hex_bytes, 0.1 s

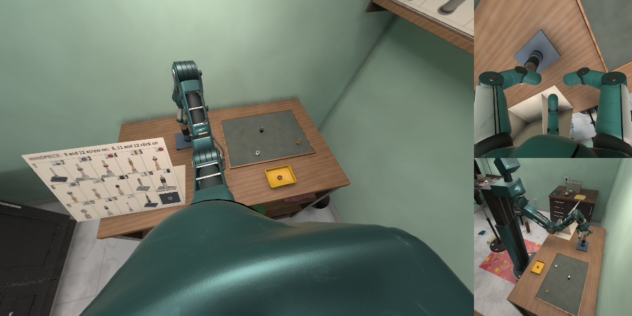R -193 494 499, -2 100 1, 59 2 -81, 39, tips 0 -29 135, 23 13 135, -24 14 135. Base. Camera 1493, 0 86 52, 100 0 0

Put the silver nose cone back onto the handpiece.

8C28D88737FC7E8843BA0800800800800800800800800800800800800
